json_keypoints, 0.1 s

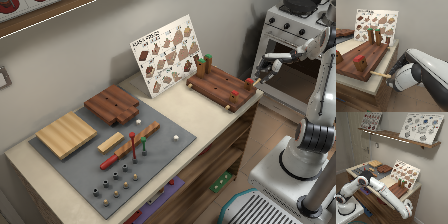R 488 -355 31, 9 54 -83, 99 1 11, 2, tips 21 49 176, 23 81 178, 9 64 89, -14 61 79, -31 59 72. Base. Camera -80 916 1070, 50 -50 -71, -70 -71 1
{"arm": {"points": [477.3, -420.1, 131.2, 476.8, -355.0, 29.8, 498.9, -354.8, 32.3], "thumb": [21.3, 48.8, 176.3], "index": [22.5, 81.0, 178.3], "middle": [9.4, 63.7, 89.1], "ring": [-14.3, 60.8, 79.5], "little": [-31.0, 59.1, 72.1]}, "base": [0.0, 0.0, 0.000]}

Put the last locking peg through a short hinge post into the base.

{"arm": {"points": [477.1, -415.5, 131.0, 477.7, -350.2, 29.8, 497.6, -350.1, 32.0], "thumb": [24.9, 73.4, 168.1], "index": [26.7, 56.3, 168.2], "middle": [9.3, 63.0, 89.7], "ring": [-14.7, 60.9, 79.4], "little": [-30.4, 59.1, 72.1]}, "base": [0.0, 0.1, 0.000]}
